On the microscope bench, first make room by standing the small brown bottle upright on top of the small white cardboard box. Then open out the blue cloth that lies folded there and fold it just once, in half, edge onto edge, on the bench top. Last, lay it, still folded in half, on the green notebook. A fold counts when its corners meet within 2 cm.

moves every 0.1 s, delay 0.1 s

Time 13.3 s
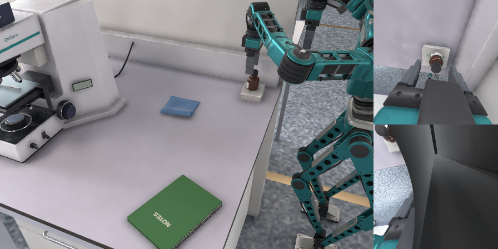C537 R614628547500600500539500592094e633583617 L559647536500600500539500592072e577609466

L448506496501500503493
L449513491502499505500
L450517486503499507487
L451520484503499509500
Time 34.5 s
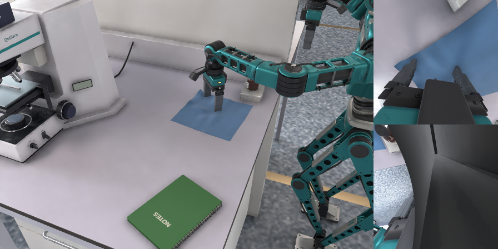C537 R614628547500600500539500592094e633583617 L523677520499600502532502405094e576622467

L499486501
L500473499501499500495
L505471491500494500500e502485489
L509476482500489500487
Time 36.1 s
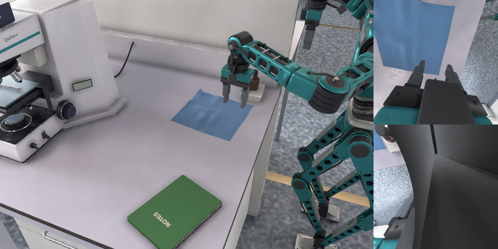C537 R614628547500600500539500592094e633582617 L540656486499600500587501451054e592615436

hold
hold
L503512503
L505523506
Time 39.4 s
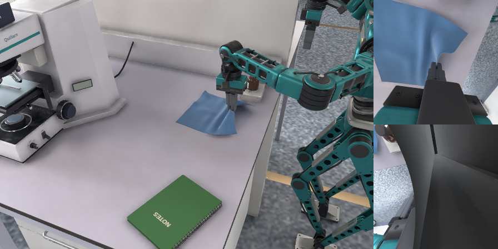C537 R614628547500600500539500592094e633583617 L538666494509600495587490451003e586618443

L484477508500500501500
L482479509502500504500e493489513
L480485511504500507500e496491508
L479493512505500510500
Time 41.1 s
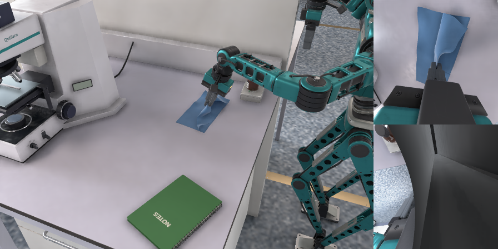C537 R614628547500600500539500592094e633582617 L518669505473595515582531453003e585620445

L494504503502500505500
L494503503502500504516
L493503504503500505500
L491503505503500506525
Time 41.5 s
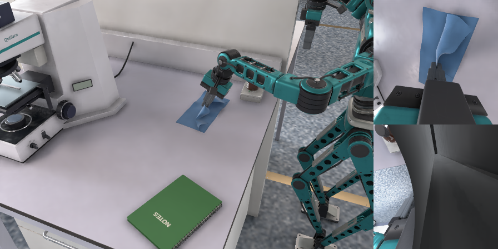C537 R614628547500600500539500592094e633582617 L515670506467593519581538454007e586622444

L488503506504500507500
L484502510505500508500
L479502512505500510500
L477498513505500509500e495502508
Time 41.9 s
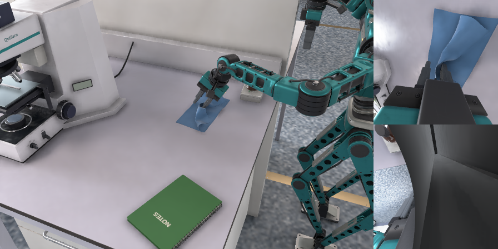C537 R614628547500600500539500592094e633582617 L509672510457587525576550457028e586623445

L486483507501500502500e493493510
L499467500496500494500e493483510
L512463492493500488503
L522468487492500485506
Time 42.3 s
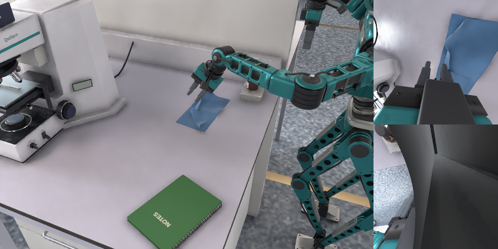C537 R614628547500600500539500592094e633583617 L505662512458587524576548457028e583621449

L526477483491500483500
L527486481490500483508
L528491481490500483500
L529493480491500483500
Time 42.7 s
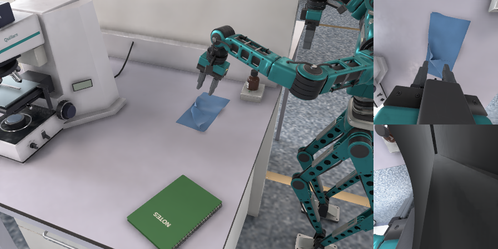C537 R614628547500600500539500592094e633583617 L516653504480597511585522452038e582614451

L525494483492500485500
L519495486494500489500
L511498492497500494500
L504500497499500498503
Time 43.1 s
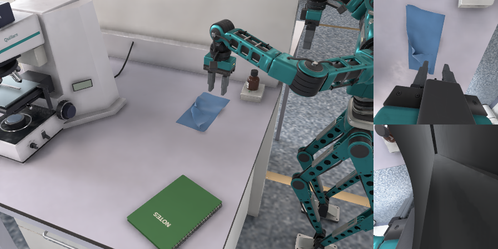C537 R614628547500600500539500592094e633583617 L526651498499600501587501450038e582612452

L500501500499500499500
hold
hold
hold
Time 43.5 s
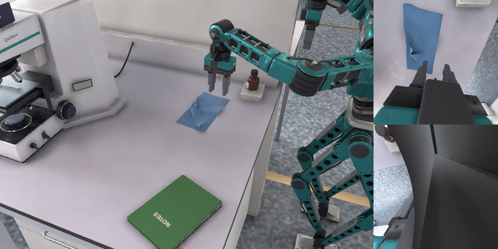C537 R614628547500600500539500592094e633583617 L526651497500600500587500450041e582612452

hold
L499504502500495500494
L497508503500489501487
L496511504500485501500
L496513505500483500489
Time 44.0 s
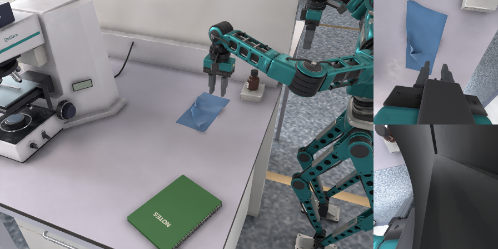C537 R614628547500600500539500592094e633583617 L525653498499600500592500460028e581612452

L495513506500481501500e498502504
L495514506500481501493e499501503
L496513505501482501500
L496514505500481501495
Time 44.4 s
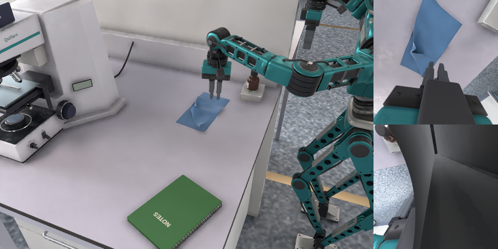C537 R614628547500600500539500592094e633582617 L523659501499600500599501487013e580614454

L495513506500481501500
L496513506500482500494
L496512504500484500500
L496511503500487501500
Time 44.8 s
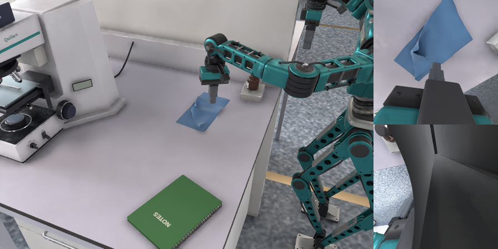C537 R614628547500600500539500592094e633582617 L521665503498600499599502516000e579616457

L497512502500492501500
L498513502
L498514501500499500500
L497515500
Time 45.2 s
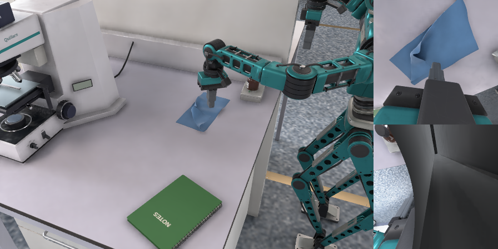C537 R614628547500600500539500592094e633582617 L520670504497600499597503526000e579618458

L497515500
L498514500500501500513
L496509500
L493503499500500500527
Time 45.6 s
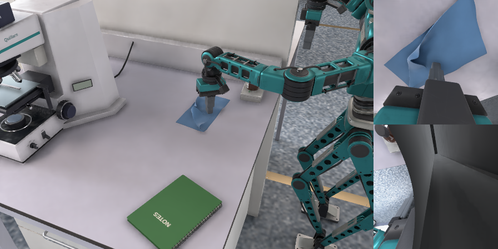C537 R614628547500600500539500592094e633582617 L519677504498600499597503525002e578621459

L493500498
L493500498500500500525
L493500498
L493500498500500500520
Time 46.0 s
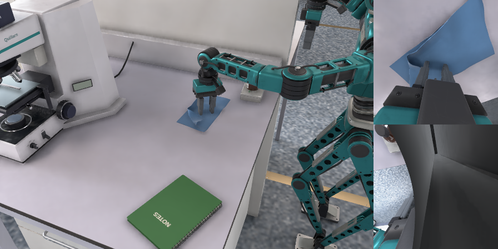C537 R614628547500600500539500592094e633582617 L516676503498600499597502525038e578621462

L493500498
L493500498500500500518
L492500498
L492500498500500501518
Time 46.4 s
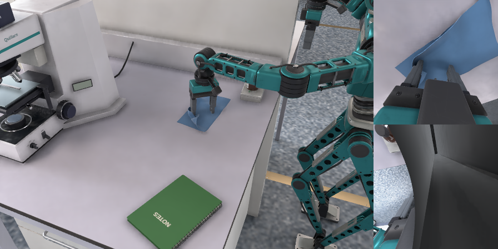C537 R614628547500600500539500592094e633582617 L513676502498600499597502525066e577621464

L492500498
L493500498500500500518
L493500498
L493500498
